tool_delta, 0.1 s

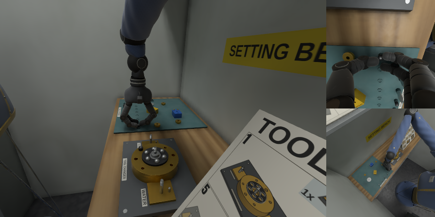R -93 309 574, 0 100 0, -98 0 -18, 5, tips 0 -16 158, 15 14 160, -15 9 159. Camera 328, 2 37 93, 100 -5 0

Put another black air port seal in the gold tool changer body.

R500500500500500500495t500502499i500497499m500500500
